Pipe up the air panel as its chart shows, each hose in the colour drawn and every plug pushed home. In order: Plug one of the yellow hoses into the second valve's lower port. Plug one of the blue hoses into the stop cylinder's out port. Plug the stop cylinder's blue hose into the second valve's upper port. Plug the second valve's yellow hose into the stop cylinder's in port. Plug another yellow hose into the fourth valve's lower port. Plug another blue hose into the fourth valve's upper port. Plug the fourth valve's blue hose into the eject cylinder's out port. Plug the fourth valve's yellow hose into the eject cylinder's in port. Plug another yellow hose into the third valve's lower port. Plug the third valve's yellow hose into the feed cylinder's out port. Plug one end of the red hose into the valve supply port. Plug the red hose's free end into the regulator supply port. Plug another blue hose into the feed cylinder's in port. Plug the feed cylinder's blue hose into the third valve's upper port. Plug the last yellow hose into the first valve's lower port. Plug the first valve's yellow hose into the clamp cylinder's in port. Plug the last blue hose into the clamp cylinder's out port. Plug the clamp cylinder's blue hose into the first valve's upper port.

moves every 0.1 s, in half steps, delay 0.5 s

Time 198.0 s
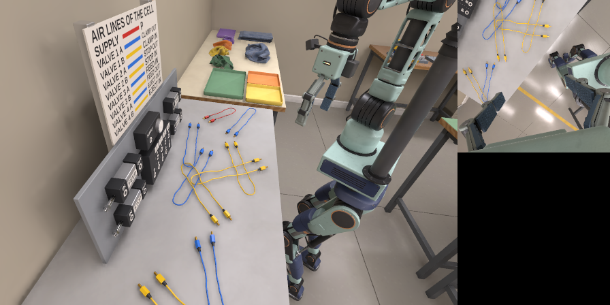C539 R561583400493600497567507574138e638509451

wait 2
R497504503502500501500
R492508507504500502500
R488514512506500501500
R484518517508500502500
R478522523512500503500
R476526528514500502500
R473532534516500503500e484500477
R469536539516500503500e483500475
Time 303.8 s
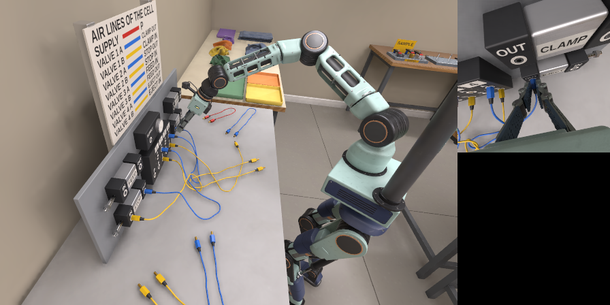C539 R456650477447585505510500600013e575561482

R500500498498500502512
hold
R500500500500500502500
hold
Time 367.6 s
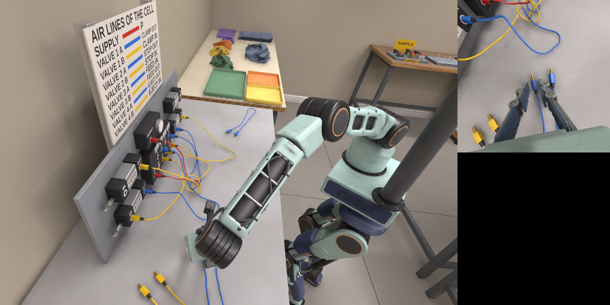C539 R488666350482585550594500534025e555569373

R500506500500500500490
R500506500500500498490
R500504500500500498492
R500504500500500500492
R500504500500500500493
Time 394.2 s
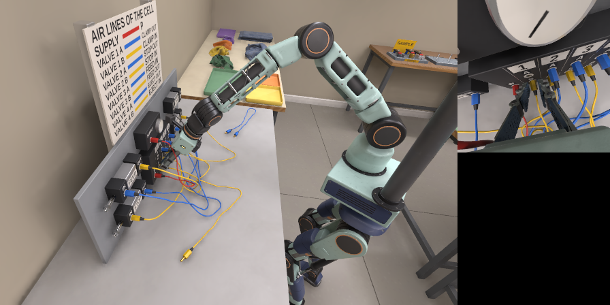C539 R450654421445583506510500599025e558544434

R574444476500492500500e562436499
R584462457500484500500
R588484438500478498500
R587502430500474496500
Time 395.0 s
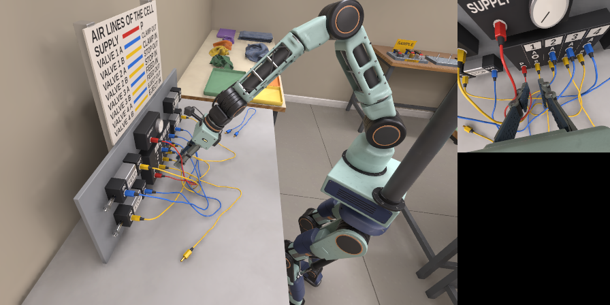C539 R469642413444583501501500600025e571529433

R564510407502462496500
R545512399502458496500
R521514395500454498500e453536553
R485514395500454498500e420566577
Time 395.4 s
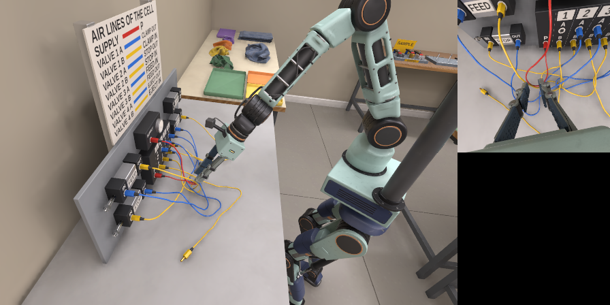C539 R489643395446583487477500597025e583520425

R453510402500456498500e401596585
R434508413498458498500e397614569
R431514421498460498500
R445534440498470500500
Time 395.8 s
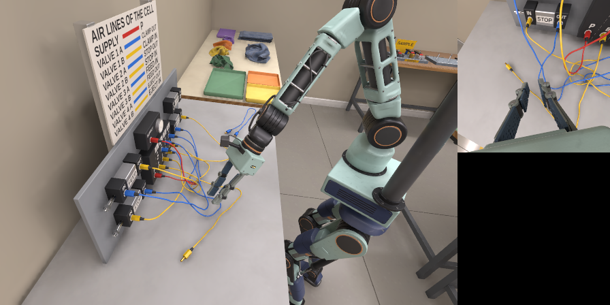C539 R499645373454584473448499585025e580522428

R463554458498480500500
R482552480498490502500
R493540495
R500522500
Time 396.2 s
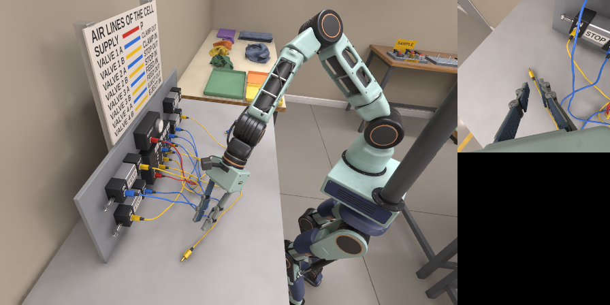C539 R489647356464585462427500568025e564539440

R502508500
hold
hold
hold
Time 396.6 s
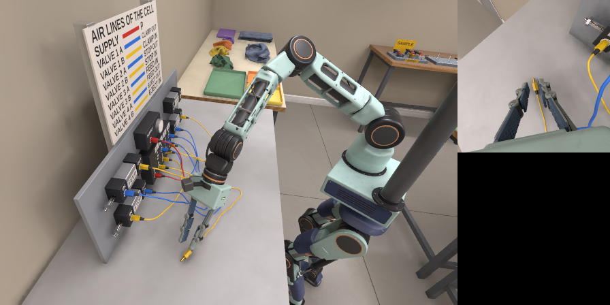C539 R482657348470585457418500558025e551557441

R500522498
R500542498500498500500
R500546496
R500536500
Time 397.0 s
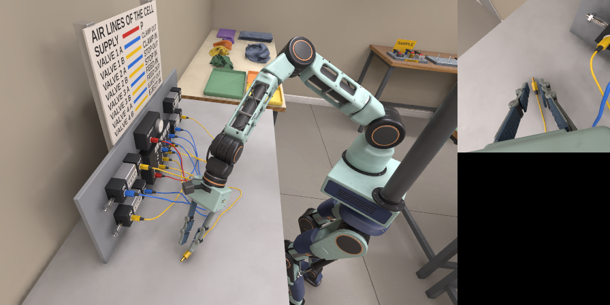C539 R482659348469585457418500558025e550557440

R502522498
R500512500
hold
hold
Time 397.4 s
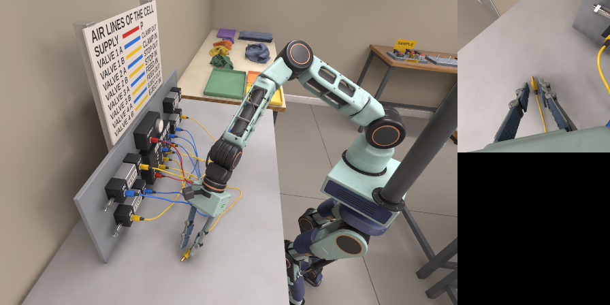C539 R482665348470585456418500557025e549559439

R500508500502500500490
R500508500502500500490
R500508500500500500490
R496506502500500500480
R496506502
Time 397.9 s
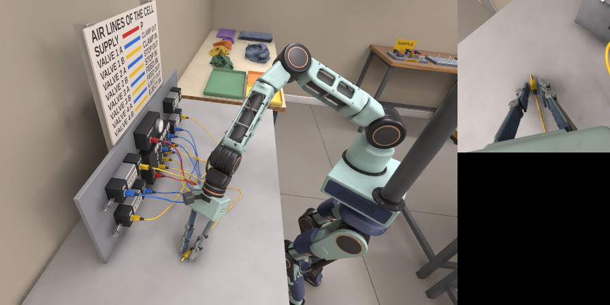C539 R482668348470585456418500557025e548561437

hold
hold
hold
hold
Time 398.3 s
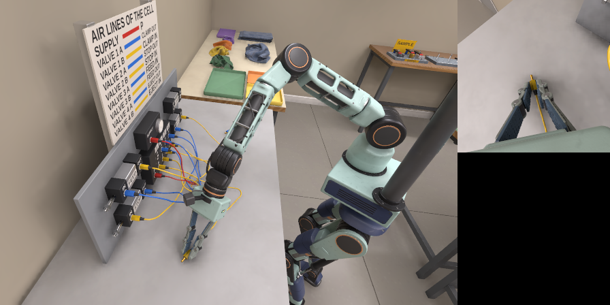C539 R482668347470585456418500557015e548561437

hold
R498482504e503498510
R501456510
R507426527500504500500
R509416545500508500500
R510426557500510498500
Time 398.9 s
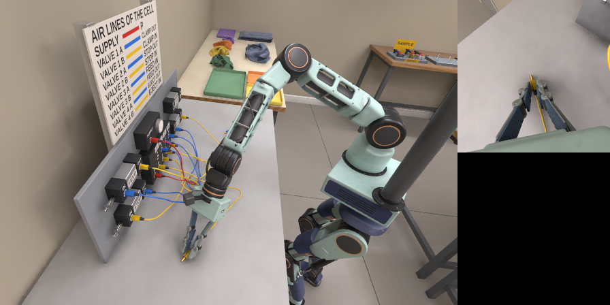C539 R482668347470585456418500557014e548561437

R509444561500512498500
R508452576500514498500
R510446589500518500500e560458552
R511444599500520500500
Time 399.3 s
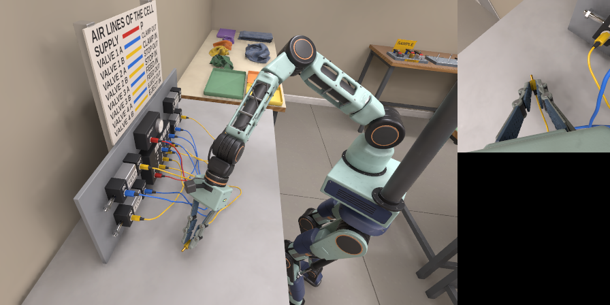C539 R483657351468585457419499559014e551557441

R511446599500520498500
R509448600500520498500
R507450602502520500500
R507452604502520500500
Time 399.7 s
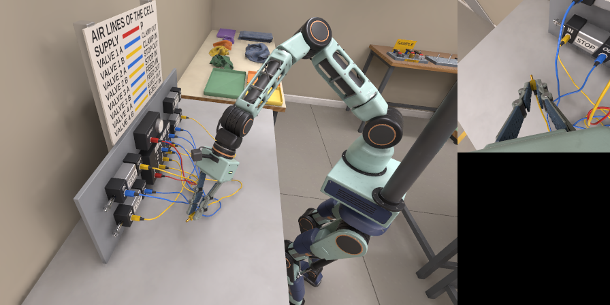C539 R485644367464585461426500567014e561546450

R505452606500522500500e566482537
R505458604500522498500
R503460606500522498500
R502462608500522500500
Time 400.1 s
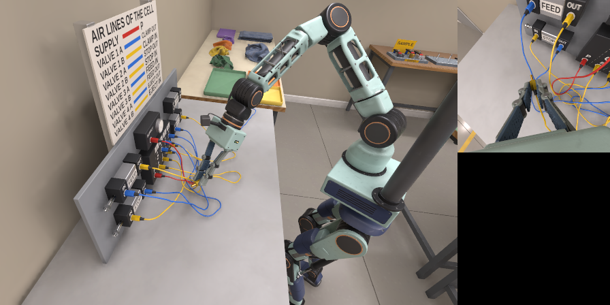C539 R487632388459585466437500577014e577537460

R502468608500522500500
R498472613500522500500
R496476611500522500500e534502520
R496484611500524500500e528506519
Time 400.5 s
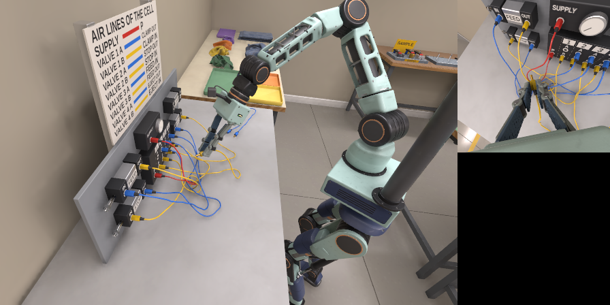C539 R488622411454585474450500587014e591532468

R494490611502524500500
R490498612502522500500
R486504614502522500500
R486510612500522500500
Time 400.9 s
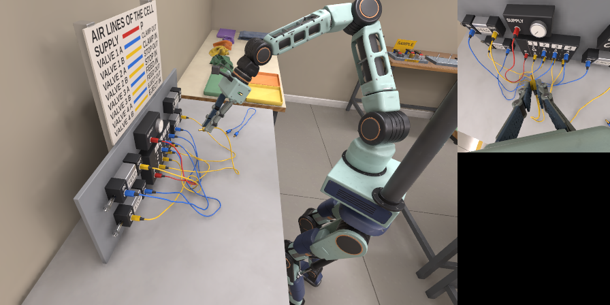C539 R488615435450585481465500594014e603530472

R484512614500524500500
R484514614502524500500e490522521
R484514610502522500500
R477516605502522502500
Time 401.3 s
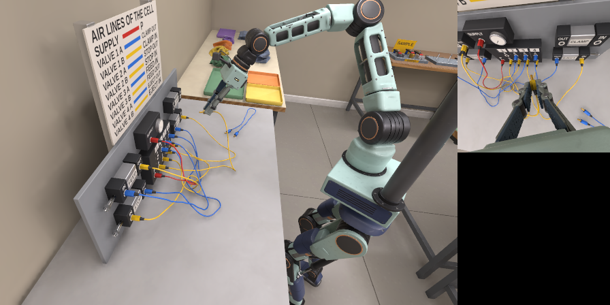C539 R486614463448585491483500599014e608533478

R466518592502520502500
R444524562
R431528530502506500500
R439522509
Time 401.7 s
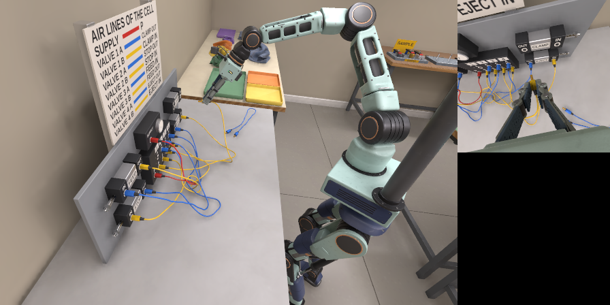C539 R483616484448585499498500600014e606537481

R456510501
R476502501
hold
hold
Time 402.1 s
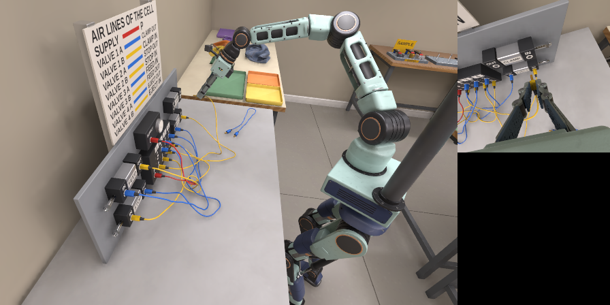C539 R474621501448585504509501600014e598544485

hold
R490500501
R480500504
R480502504
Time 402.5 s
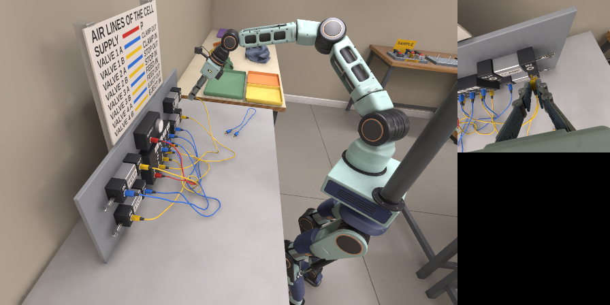C539 R466623502448585505510500599014e589550484

R484500502500500502500
R484498500
R484498500
R482500500e488516501
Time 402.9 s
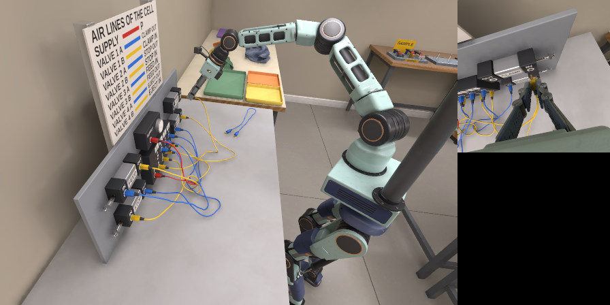C539 R465623503448585505510500600014e588550484

R480496498500500504500
R478496498
R479496496
R475496497501498506500
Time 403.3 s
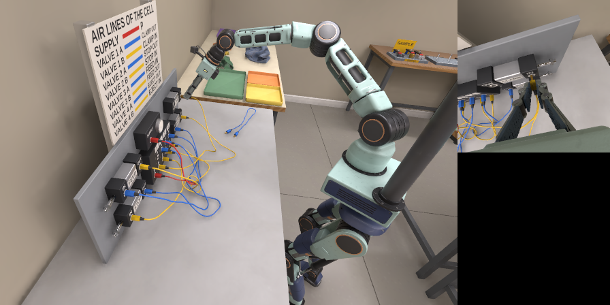C539 R461623503447585505510500599014e585553484

R474498497
R474498497
hold
R481496494
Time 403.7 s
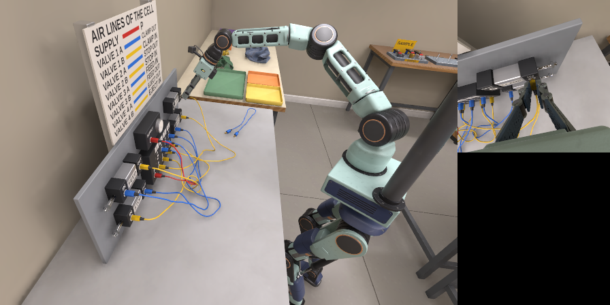C539 R459623503448585506510500599014e582555484

hold
hold
R490498497
R498498500
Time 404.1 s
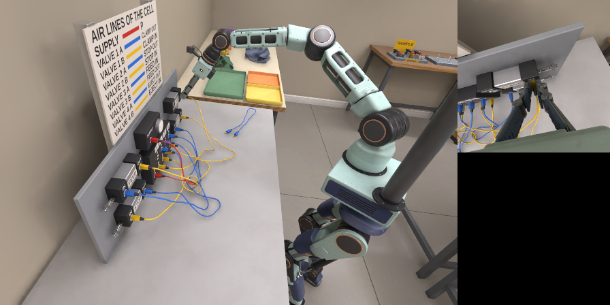C539 R458624504447585506510500599014e581556483

R500498500
R498498498500500504511
R498498498500500502500
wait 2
R502498498
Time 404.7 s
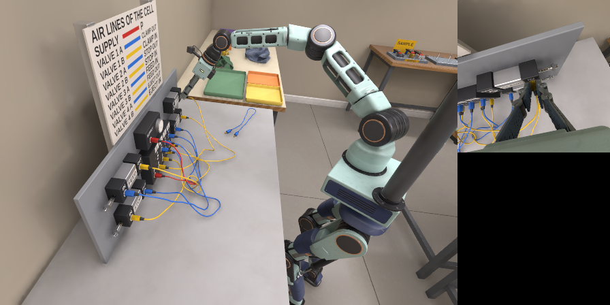C539 R458624504446584506510500600014e582556484

R514484497
R532468497500498500500
R560460500500490500500
R583466501500482498500
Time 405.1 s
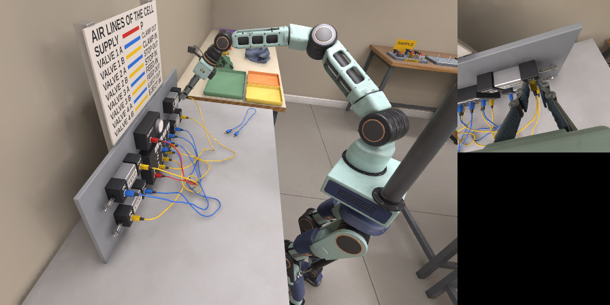C539 R458623504445583506510500600024e583555484

R591506508498468498500
R592548512498454498500e581548564
R590572516498448498500e574574568
R590574514498448498500
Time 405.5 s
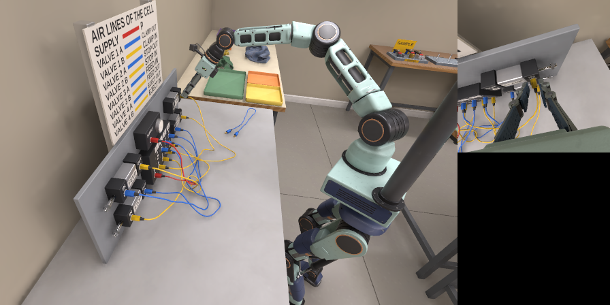C539 R461620503445583506509499600025e586552484

R588572513500448498500
R588576517500448498500
R584576515500450498500
R580576514500454496500
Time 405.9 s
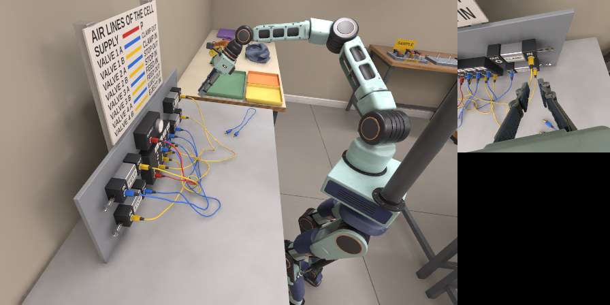C539 R480620504445584494487499599025e604552492

R557576510500466498500e514562519
R533574507500480498500e503556514
R516562502500490498500
R504544500
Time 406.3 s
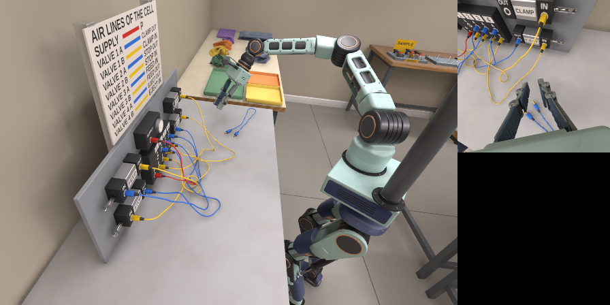C539 R499636508452584474451499587025e617568503

R500524500
hold
hold
hold
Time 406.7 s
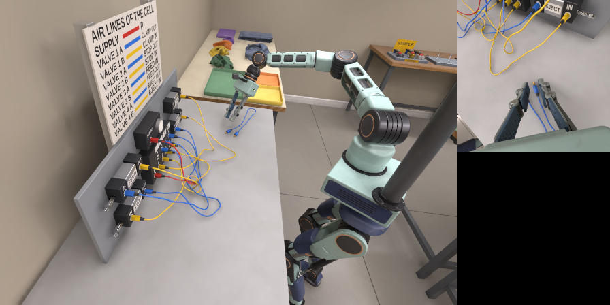C539 R512653510461584463431500572025e621581507

R500520500500498500500
R500540500502496500500
R498546500
R498536500500498500500
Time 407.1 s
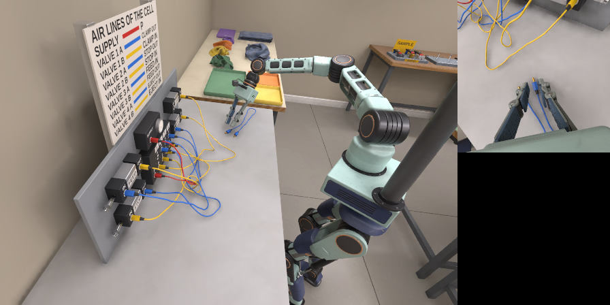C539 R512659510462585462430500571025e621584508

R500522500
R500512500
hold
hold
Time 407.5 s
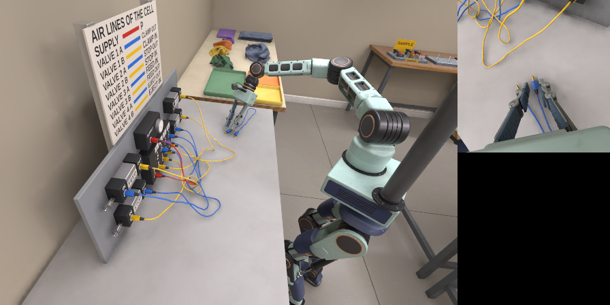C539 R512664510463585462428500570025e620586508

R500504500502500498490
R500504500502500498490
R502504500500500500477
R502502500
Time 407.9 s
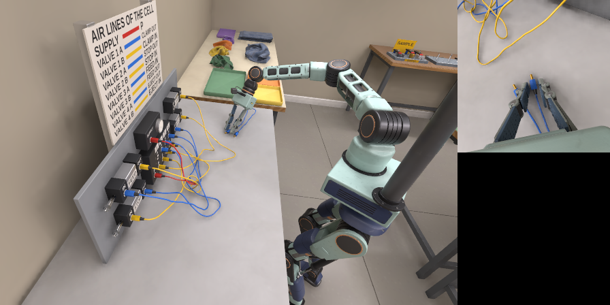C539 R512668510463585462428500569025e619589508

hold
hold
hold
hold
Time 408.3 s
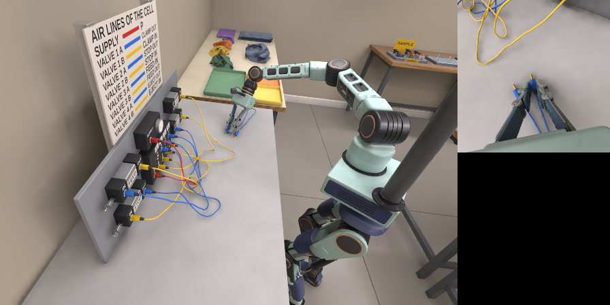C539 R512668510464585463428500569015e618589508

R502480502
R502454502
R493426491500508500500e510458495
R480412478500518500500e509442491
R461416460500530498500e504432485
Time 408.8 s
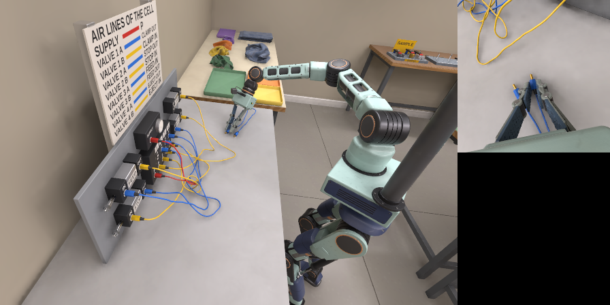C539 R512668510463585462428500569014e619589508

R448424445498540500500e496420478
R439432436498544500500e485410469
R441436436500544500500e475404458
R441438438500546502500e466400447
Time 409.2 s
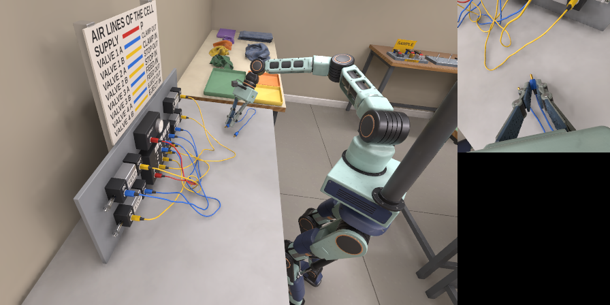C539 R510654508461585465433499574014e621580507

R441438436500546502500e457398434
R441436436500546500500e447400421
R439436438500546500500
R436448447500542500500
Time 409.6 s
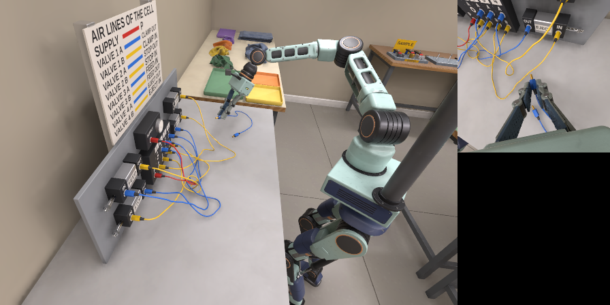C539 R500640497453585476455500589014e619566503

R431462457500534500500
R425488478500520500500
R425512496500508502500
R440520504
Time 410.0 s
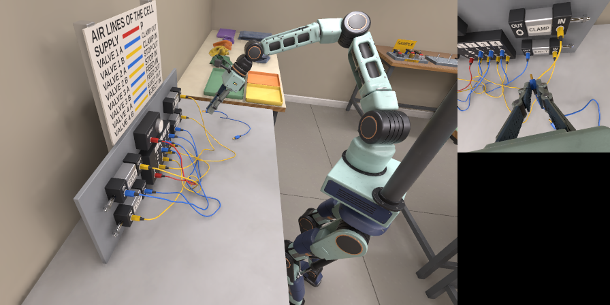C539 R485625482447585496492500600014e606539484

R460512504
R482502502
hold
hold
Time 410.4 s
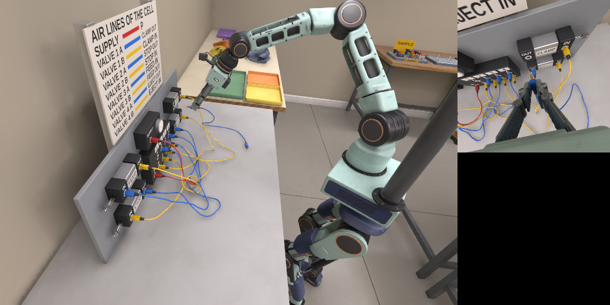C539 R471621476448585505509500600014e594535474

hold
R492500503500502500500
R483502506
R480502504
